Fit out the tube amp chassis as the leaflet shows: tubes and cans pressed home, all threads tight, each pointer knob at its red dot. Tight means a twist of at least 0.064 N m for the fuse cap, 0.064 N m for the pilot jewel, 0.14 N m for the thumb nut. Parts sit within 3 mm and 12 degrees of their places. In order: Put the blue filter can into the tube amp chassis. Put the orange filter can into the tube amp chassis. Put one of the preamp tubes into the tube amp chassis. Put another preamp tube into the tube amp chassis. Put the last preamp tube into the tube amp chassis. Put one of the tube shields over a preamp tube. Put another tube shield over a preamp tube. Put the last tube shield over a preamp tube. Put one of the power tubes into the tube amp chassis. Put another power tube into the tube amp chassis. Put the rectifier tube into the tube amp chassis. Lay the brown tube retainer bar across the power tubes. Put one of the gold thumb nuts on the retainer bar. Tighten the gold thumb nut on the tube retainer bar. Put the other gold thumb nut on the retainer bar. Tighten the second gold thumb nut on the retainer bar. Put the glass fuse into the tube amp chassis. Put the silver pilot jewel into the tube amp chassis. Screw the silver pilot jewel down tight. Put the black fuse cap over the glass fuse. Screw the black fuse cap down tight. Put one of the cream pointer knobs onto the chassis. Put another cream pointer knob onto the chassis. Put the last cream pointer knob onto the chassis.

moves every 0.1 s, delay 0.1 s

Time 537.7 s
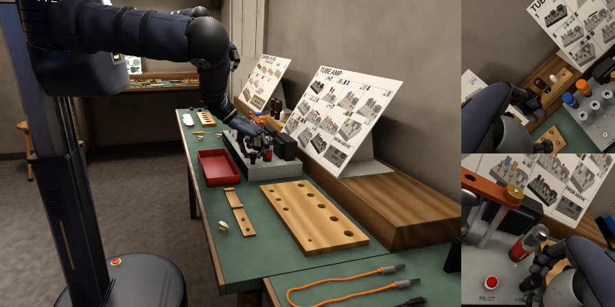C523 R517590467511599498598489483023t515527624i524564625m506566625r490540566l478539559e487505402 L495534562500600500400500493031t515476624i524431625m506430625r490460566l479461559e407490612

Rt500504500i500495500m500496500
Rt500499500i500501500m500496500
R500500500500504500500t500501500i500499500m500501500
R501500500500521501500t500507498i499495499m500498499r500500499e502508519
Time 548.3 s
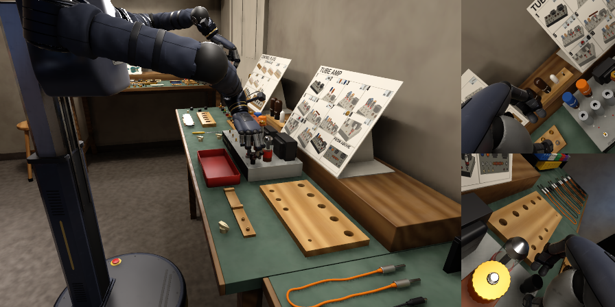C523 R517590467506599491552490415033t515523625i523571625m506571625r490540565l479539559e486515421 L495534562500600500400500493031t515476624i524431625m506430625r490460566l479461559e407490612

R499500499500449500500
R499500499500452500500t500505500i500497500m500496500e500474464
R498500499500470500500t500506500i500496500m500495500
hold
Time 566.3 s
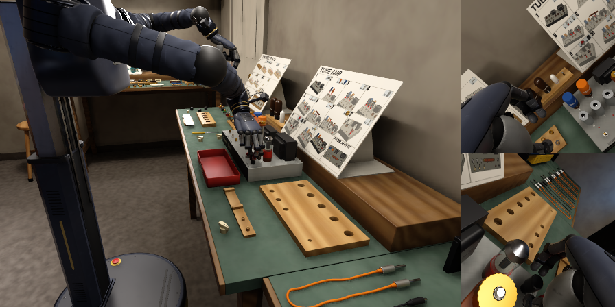C523 R517591467505599490544489411033t515523624i524570625m506571625r490540566l479539559e485518424 L495534562500600500400500493031t515476624i524431625m506430625r490460566l479461559e407490612

R499500499500450500500
R498500499500469500500
R499500500500489500500t500504500i500497500m500496500
R499500501t500505500i500496500m500495500
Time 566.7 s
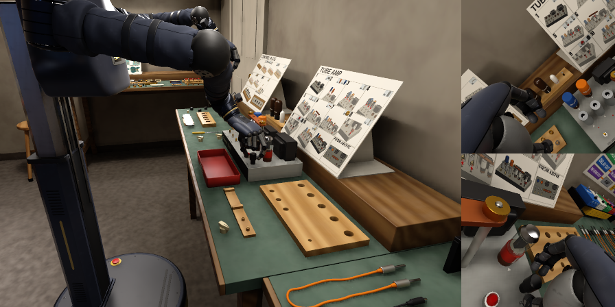C523 R517591467510599494586489450033t515523624i524570625m506571625r490540566l479539559e487510411 L495534562500600500400500493031t515476624i524431625m506430625r490460566l479461559e407490612

Rm500495500
Rt500504500i500496500m500495500
Rt500503500i500496500m500495500
Rt500503500i500496500m500495500
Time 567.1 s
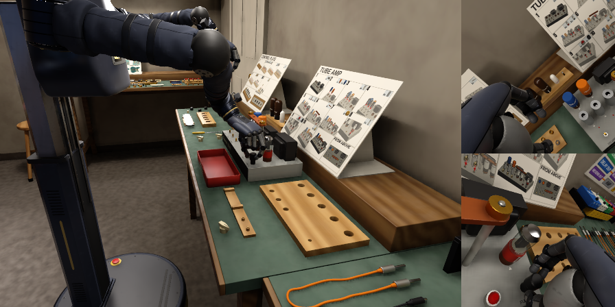C523 R517590467510599494586489450022t515528624i524565625m506564625r490540566l479539559e487510410 L495534562500600500400500493031t515476624i524431625m506430625r490460566l479461559e407490612

Rt500504500i500496500m500495500
Ri500496500m500497500
R500500500t500504499i500498500m500497499
Rt501514496i499494498m500493496r500500498l500500498
Rt503524491i498489496m499488494r500500497
Rt503525490i498488495m499487493l501500497
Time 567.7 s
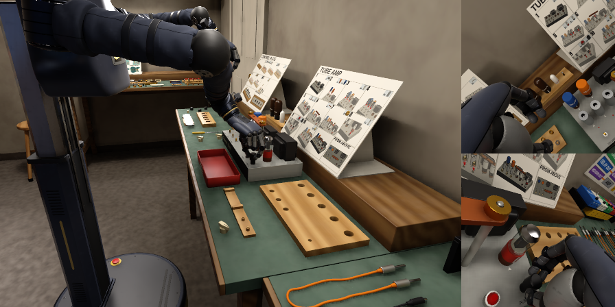C523 R517590467510599494586489450015t515531624i524562625m506561625r490540565l479539558e487510410 L495534562500600500400500493031t515476624i524431625m506430625r490460566l479461559e407490612

R500500500500502500500t503526490i498487496m499486494r500500497
R501499500500511500500r500500497l501501497e500502509
R501499500500521500500
R501500500500526500500i497488495r500500497l500500498
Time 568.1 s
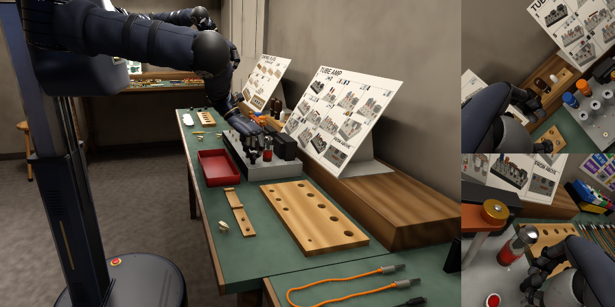C523 R517590467509599494580489441013t514532624i524560625m506560625r490540561l479540555e487511412 L495533562500600500400500493031t515476624i524431625m506430625r490460566l479461559e407490612

R500500500500526500500l500500498e498511519
R500500500500526500500t507525490r500501497l500500498
R500500500500527500500
R500500500500527500500t510525490i498490496l500501499
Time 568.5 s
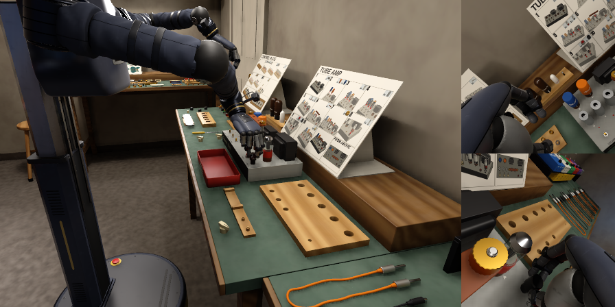C523 R517591467506599491551489415012t510532623i523559625m506560626r491541558l479540553e486515420 L495534562500600500400500493031t515476624i524431625m506430625r490460566l479461559e407490612

R500500499500527500500r499501499l500501499
R499499499500527500500t512525491m500485493e496507515
R499499500500527500500t514525491i498491497r499501499l500501499
R501499500500527499500
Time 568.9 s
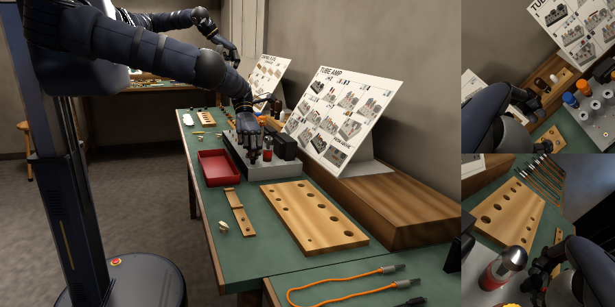C523 R517591467501599490514489402011t508533623i524560624m507559625r490542557l478541552e484520427 L495534562500600500400500493031t515476624i524431625m506430625r490460566l479461559e407490612

R501499500500525499500t512519494i498491497m498490495r500501499
R501500500500516500500t505506499i499497499m499496498r501500500
R502499500t501498500i500500499m500502500r500500501l500499501
Rt501497500i500502500m501504501
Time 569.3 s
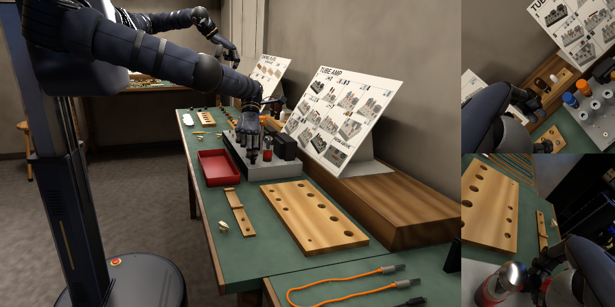C523 R517591467498599489485489402010t506534623i524560625m506558625r490542556l478541551e482523433 L494534562500600500400500493031t515476624i524431625m506430625r490460566l479461559e407490612

Rt502496500i500503499m500504500
Rt502495500i500504500m500505500
Rt505490501i500509501m500511500r500498503l501499502
Rt505492501i500507501m500509500r500497504l501498503
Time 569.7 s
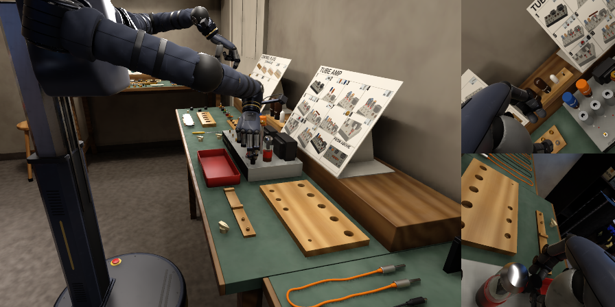C523 R517590467499599489485489402020t508529623i524564624m507564625r490542557l478540552e482523433 L495534562500600500400500493031t515476624i524431625m506430625r490460566l479461559e407490612

Rt505495501m500505500r500499506l501499505
Rt503499501
Rr500501503
Rt502501500i499500500r500500502l500500502
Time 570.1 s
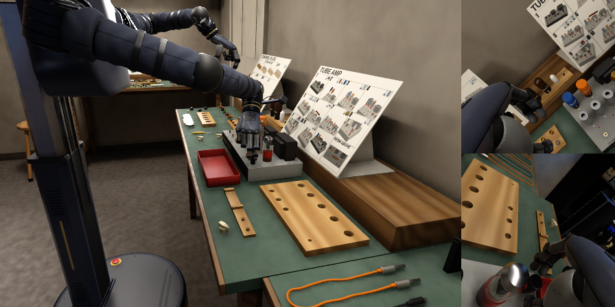C523 R517590467499599489486489402033t514522624i524570625m507571625r490540564l479539557e483523433 L495534562500600500400500493031t515476624i524431625m506430625r490460566l479461559e407490612

Rr500500502
Rm499500500r500500502l500500502
hold
R500500500500496500500
R500500500500478500500e504494486
R499500499500459500500
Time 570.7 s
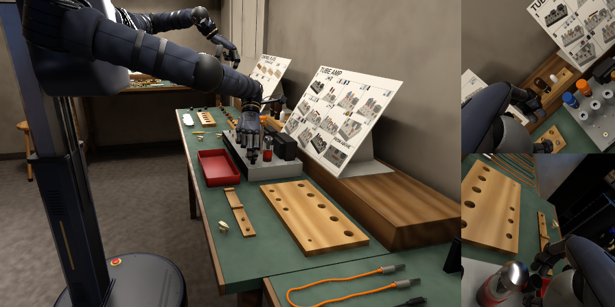C523 R517591467499599489491489401032t515523624i523570625m506571625r490540566l478539560e483523433 L495534562500600500400500493031t515476624i524431625m506430625r490460566l479461559e407490612

R498500499500449500500e509481466
R498500499500447500500
R499499499500447500500e507475464
R499500499500450500500
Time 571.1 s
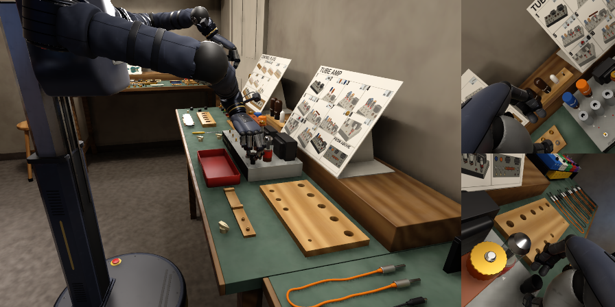C523 R517591467507599492561489422032t515523624i523570625m506571625r490540566l478539560e486516420 L495534562500600500400500493031t515476624i524431625m506430625r490460566l479461559e407490612

R499500500500469500500
R499500500500489501500t500503500i500497500m500496500
Rt500504500i500496500m500495500
Ri500496500m500495500
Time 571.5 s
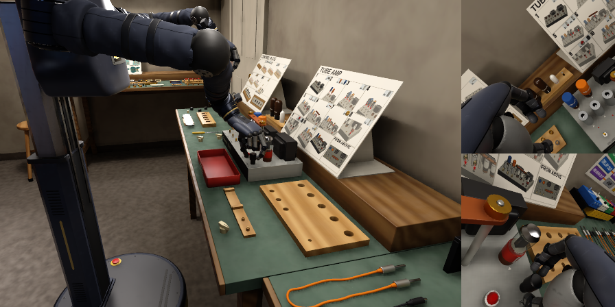C523 R517591467509599494586489450029t515524624i523569625m506569625r490540566l478539560e487510410 L495534562500600500400500493031t515476624i524431625m506430625r490460566l479461559e407490612

Rt500503500i500496500m500495500
Rt500503500i500496500m500495500
Rt500503500i500496500m500495500
Rt500503500i500496500m500495500
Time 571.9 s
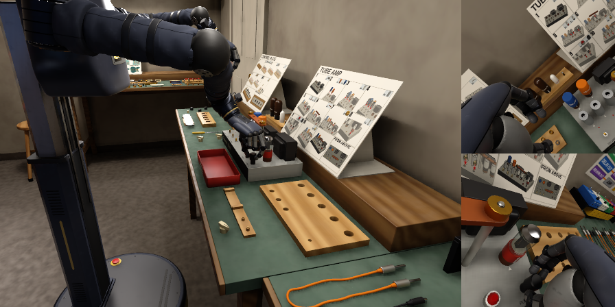C523 R517591467509599494586490450020t515528624i523564625m506563625r490540566l478539560e487510410 L495534562500600500400500493031t515476624i524431625m506430625r490460566l479461559e407490612

Rt500504500i500496500m500495500
R499500500500502500500t500499500i500497500m501500500
R499500500500511500500t500509498i500496499m500496498r500500499l501500499
R500501501500521500500t502519494i499492497m500491495r500500497l501500497e499509516
R500500501500526500500t502523492i498490496m499489494
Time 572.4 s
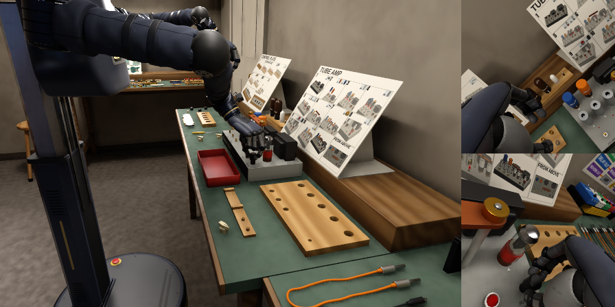C523 R517591467508599494582490444017t515529624i524561626m506561626r490540566l478539559e487511412 L495534562500600500400500493031t515476624i524431625m506430625r490460566l479461559e407490612

R500500501500526499500t503517494i498492497m499491496r500500497
R500500500500527500500t505519494i498491497m499488495r500500497l501500497e498509520
R500500500500527500500t507521493i498489497m500487495
R500499500500527500500t508524492i498488496m500486494r500500497
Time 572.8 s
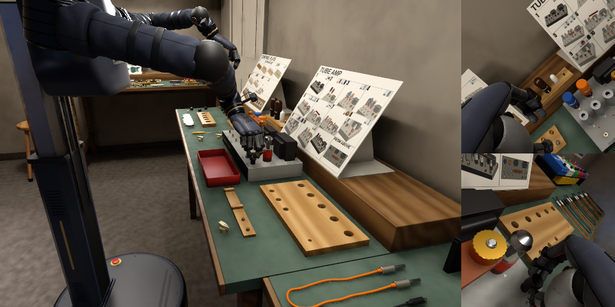C523 R517591467506599491555490417013t511532623i524560625m506560625r490540562l479539556e486515420 L495534562500600500400500493031t515476624i524431625m506430625r490460566l479461559e407490612

R500500500500526500500t510525491m499485493r500501497l500500498
R500500500500526500500t512525490i497489495l500500498
R499500500500527500500t514525491m498484492r500501497l500501498
R499499499500527500500t516524491
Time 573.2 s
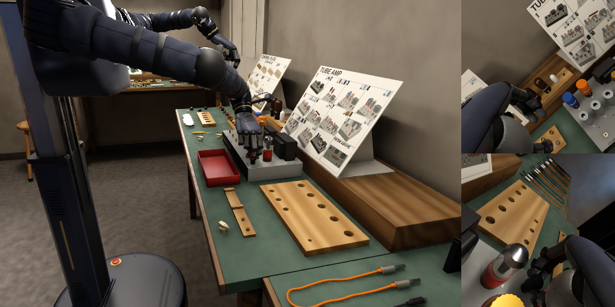C523 R517591467502599490520490402010t507534623i525558625m506560626r490541559l479539553e484520427 L495534562500600500400500493031t515476624i524431625m506430625r490460566l479461559e407490612

R501499499500525499500t513518494i497490496m500490495
R502499500500516499500t504505499i499496499m501500500r500500501
Rt499498500i500499500m500507503l500499501
Rt500496500i500501500m501507502
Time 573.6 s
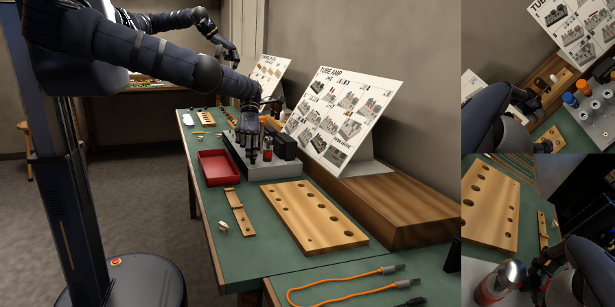C523 R516591467499599489487489401007t508535623i525561625m505554623r490541557l479540552e482523433 L494534562500600500400500493031t515476624i524431625m506430625r490460566l479461559e407490612

Rt500495500i500502499m500507501
R502500500500500500500t501495500i500503499m500506500
R501500500t505490501i500508500m500510500r500500502l500500503
Rt506493502i499507501
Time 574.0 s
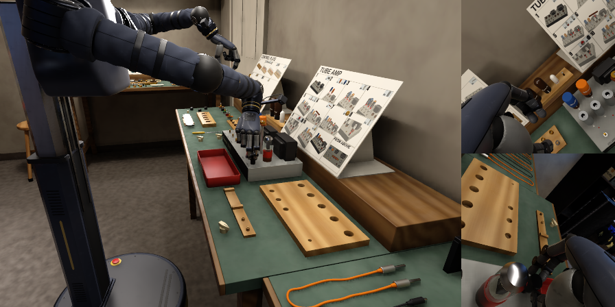C523 R517591467499599490485489402018t507530623i525563625m505562625r490541558l479539553e482523433 L495534562500600500400500493031t515476624i524431625m506430625r490460566l479461559e407490612

Rt506495501m501506500r500501504l501499503
Ri499502500r500500504l500500502
Rt502500500r499500503
Ri500501500l500500502
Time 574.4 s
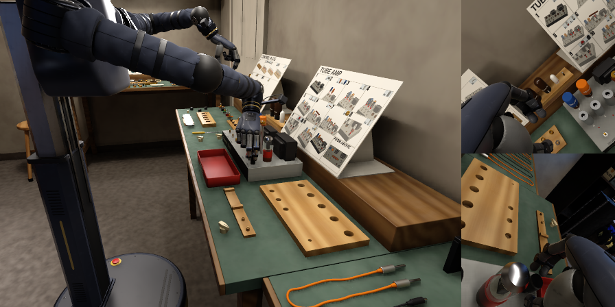C523 R517591467499599489486489402032t513523624i524570625m506571625r490541562l479538556e482523433 L495534562500600500400500493031t515476624i524431625m506430625r490460566l479461559e407490612

Rr500500502
Rt501500500l501500502
hold
Rt501501500r500499501
Ri500499500m500499500
R499498500e501496498
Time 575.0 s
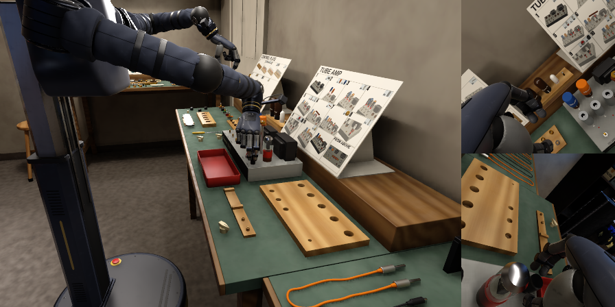C523 R517591467499599489486489402033t515523624i524571625m506571625r490541566l479539559e482523433 L495534562500600500400500493031t515476624i524431625m506430625r490460566l479461559e407490612

R499492500e504489498
R500486500e505485497
R500483500e505483496
R500484500t500499500e505483498
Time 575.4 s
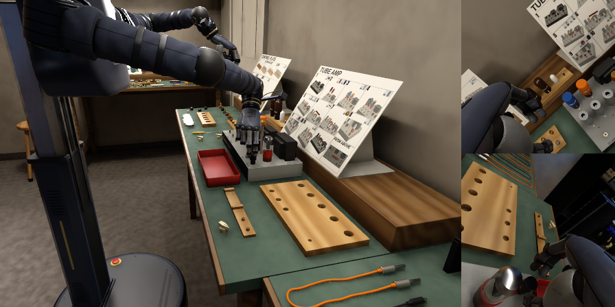C523 R517587467499599490486489402031t515524624i524570625m506570625r490540566l479539559e484519432 L495534562500600500400500493031t515476624i524431625m506430625r490460566l479461559e407490612

R500490500
hold
hold
hold
R498496493501493501500e504491488
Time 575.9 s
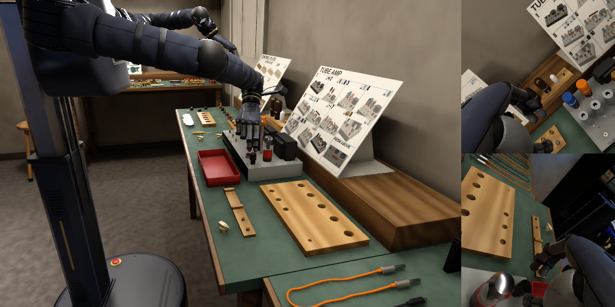C523 R517583467499599489486489402032t515523624i524570625m506570625r490540566l479539559e485515432 L495534562500600500400500493031t515476624i524431625m506430625r490460566l479461559e407490612

R495493484501485501500e507482473
R492497474501476502500e507481461
R490504468501470504500e505483458
R489507466500467504500
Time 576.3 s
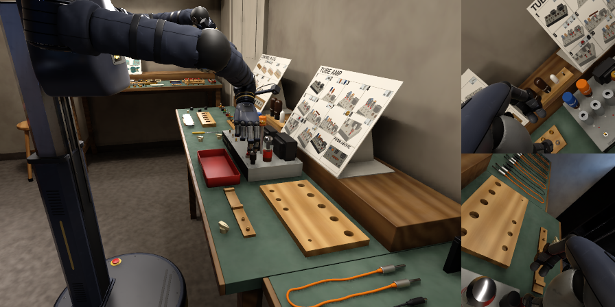C523 R515582460499600491512491401032t515523624i524570625m506570625r490540566l479539559e487510422 L495534562500600500400500493031t515476624i524431625m506430625r490460566l479461559e407490612

R489507466500466504500
R489507467500466504500
R490507467499467504500
R489508466498467504500t500501500
